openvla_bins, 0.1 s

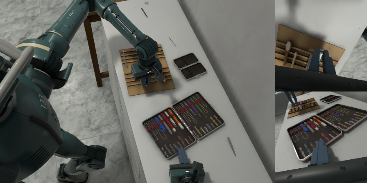R 159 220 959, -5 -57 82, 100 -4 3, 0. L 33 -35 1086, 0 54 84, -94 29 -19, 9. Base. Camera 1747, 1 -53 -85

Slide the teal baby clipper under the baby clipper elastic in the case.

128 128 128 128 128 128 1 133 144 119 128 126 124 0 128 128 128
